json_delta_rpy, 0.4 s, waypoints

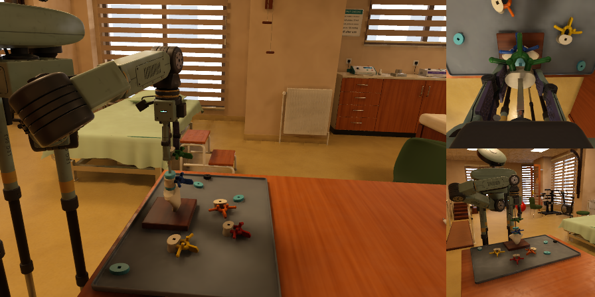R 499 116 213, 0 0 -100, 19 -98 0, 47. Base. Camera 874 -642 501, -26 91 -32, 96 29 2

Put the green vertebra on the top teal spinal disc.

{"arm": {"grip": 0.48}, "base": {"forward": 0.1, "left": 0.0, "turn_left": 0.0}}
